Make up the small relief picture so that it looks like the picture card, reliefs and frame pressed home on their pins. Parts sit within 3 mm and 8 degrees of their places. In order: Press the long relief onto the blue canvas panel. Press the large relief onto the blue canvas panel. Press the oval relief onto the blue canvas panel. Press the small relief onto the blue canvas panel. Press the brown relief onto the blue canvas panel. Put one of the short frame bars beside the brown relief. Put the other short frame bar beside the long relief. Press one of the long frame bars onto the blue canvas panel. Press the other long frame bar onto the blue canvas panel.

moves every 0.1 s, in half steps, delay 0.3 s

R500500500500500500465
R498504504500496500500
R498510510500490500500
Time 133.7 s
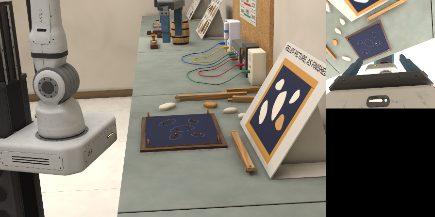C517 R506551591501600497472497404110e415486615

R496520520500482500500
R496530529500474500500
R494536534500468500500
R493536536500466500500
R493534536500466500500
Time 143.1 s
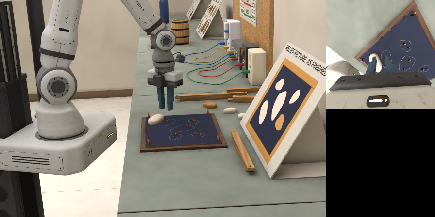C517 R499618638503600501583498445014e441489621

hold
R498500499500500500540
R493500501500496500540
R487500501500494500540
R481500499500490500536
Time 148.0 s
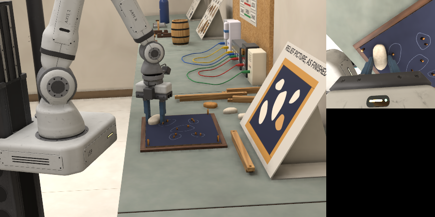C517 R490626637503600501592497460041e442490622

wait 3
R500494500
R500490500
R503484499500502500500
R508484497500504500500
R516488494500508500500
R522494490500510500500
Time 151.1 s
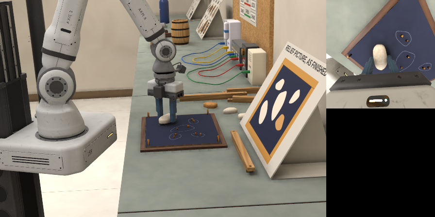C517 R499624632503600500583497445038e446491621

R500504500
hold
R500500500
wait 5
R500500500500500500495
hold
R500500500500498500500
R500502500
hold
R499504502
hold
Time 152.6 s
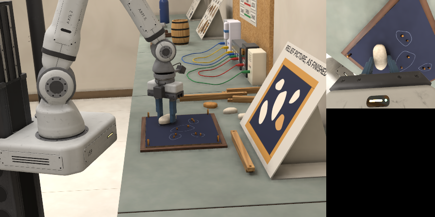C517 R499625632503600500584498445038e446491621

hold
R500504500
R500506500
hold
hold
hold
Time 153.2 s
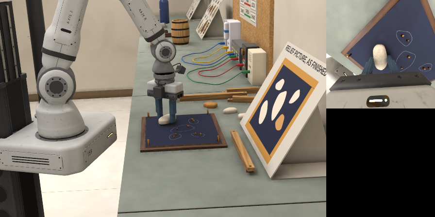C517 R499625632503600500584497445038e446491621

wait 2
R501500503500500500492
hold
R502502501
R500504500
R500504500
R500504500
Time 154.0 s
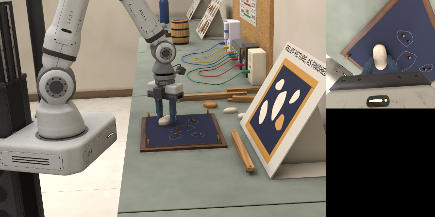C517 R499626632503600500584498446038e448491621

R500504500
R500506500
hold
R500508500
R500510500
R500512500
hold
R500514500
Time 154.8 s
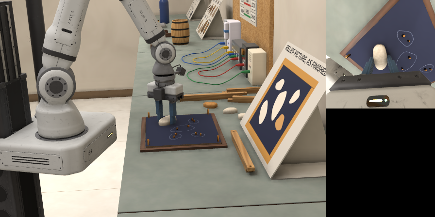C517 R499626632503600500584497445038e448491621

hold
hold
hold
hold
hold
R500510500
R500508500
R500504500
R500502500
R500500500
hold
R500498500
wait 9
R500498500500500500515
R500498500500500500509
hold
hold
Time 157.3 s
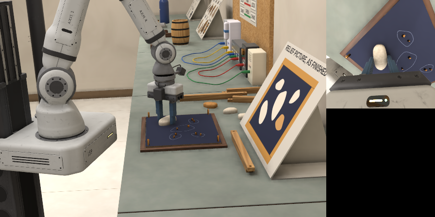C517 R499626632503600500584497446038e448491621

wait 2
R500486500500502500500
R502468501
R511450511500508500500
R522442525500514500521
R536452537500524500500
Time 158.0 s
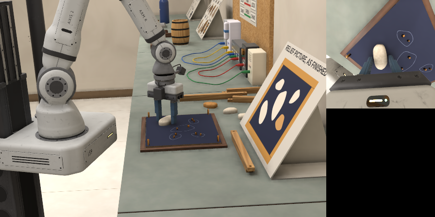C517 R499624632503600500583497445047e444490621

R547468544500530500500
R553482549500534500500
R555486549500534500500
R556490548500534500500
R562494544502534501500
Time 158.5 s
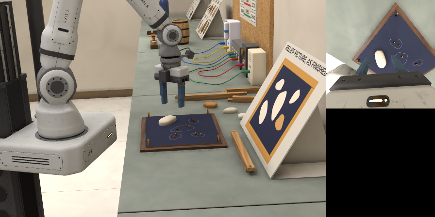C517 R506613639504600500573497432067e442490622

R569498538502532501500
R572500530500530500500
R575500523501528498500
R577500518501526498500
R579500514500524500500
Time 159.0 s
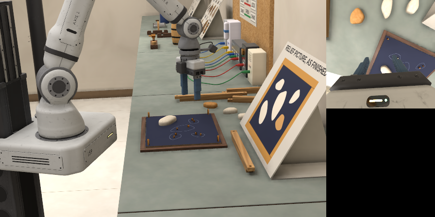C517 R525610652502600498546498411068e456496629

R580500512500522500500
R579500508501518498500
R579500503501516498500
R580502501501514498500
R580504497500510500500
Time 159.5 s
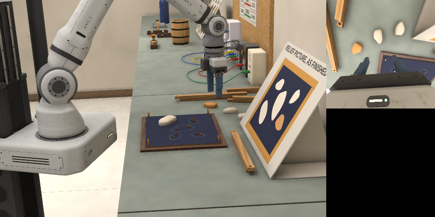C517 R546610655502600498525497403068e471505632

R578506494500508500500
R578508494501508498500
R577512493501508498500
R577514492498508499500
R577516492498506499500
